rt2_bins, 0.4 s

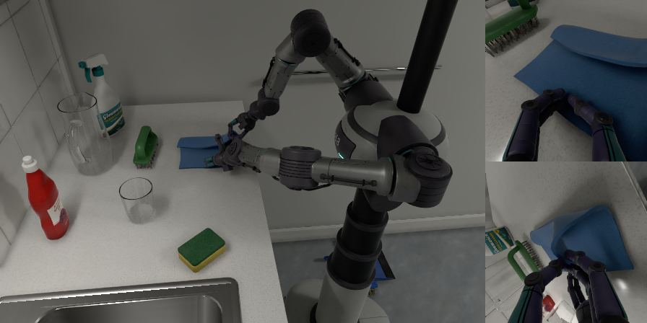R 366 -238 69, 59 -22 -78, -64 45 -62, 0, tips 0 -3 96, 8 3 97, -8 1 95. L 433 -184 16, 49 -62 -62, -85 -50 -17, 3, tips 0 8 96, 8 -7 96, -8 -7 97. Camera 431 700 715, -8 -78 -62, -99 10 1

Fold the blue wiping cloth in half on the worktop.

0 127 142 125 108 124 172 255 128 128 128 128 128 128 128 128 128 128 128 128 128 128 128 242 128 128 128 128 128 128 128 128 128
